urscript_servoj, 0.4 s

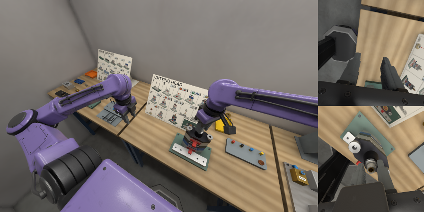R joints 134 15 59 102 -25 -83 36, 430 -7 234, 0 0 -100, 82 -58 0, 27. L joints 151 98 43 137 -36 -131 2, 335 335 200, 0 0 -100, 100 0 0, 42. Torso joints 785. Base. Camera 119 39 650, 59 33 -73, 49 -87 0
servoj([2.3453, 0.2538, 1.0325, 1.7728, -0.4347, -1.4412, 0.6291]) # right
rq_move(183) # right
servoj([2.6407, 1.7025, 0.7450, 2.3960, -0.6363, -2.2922, 0.0267]) # left
rq_move(141) # left
set_torso([0.785])
set_base([0.000, 0.000, 0.0000])

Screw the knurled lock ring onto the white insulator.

servoj([2.3622, 0.2590, 1.0388, 1.7665, -0.4105, -1.4643, 0.6286]) # right
servoj([2.6406, 1.7034, 0.7458, 2.3967, -0.6354, -2.2936, 0.0278]) # left
